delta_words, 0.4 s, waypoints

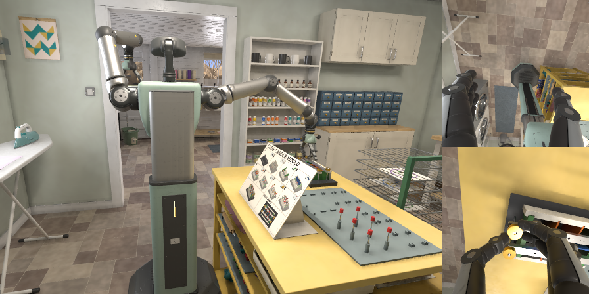R 563 483 1614, -2 100 -1, 48 0 -87, 20, tips 0 -19 144, 23 13 145, 0 18 146, -23 95 135. L -590 72 1771, 0 100 0, 97 0 24, 126, tips 0 76 145, 23 -74 147, 0 -74 147, -23 -74 147. Base. Camera 1432, 1 26 96, 100 -3 0

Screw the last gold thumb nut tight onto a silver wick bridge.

R up 1 away 6 cw 48 tipright 1 close 16t500508498i500497499m500493498r500489507 L right 0 B500500500
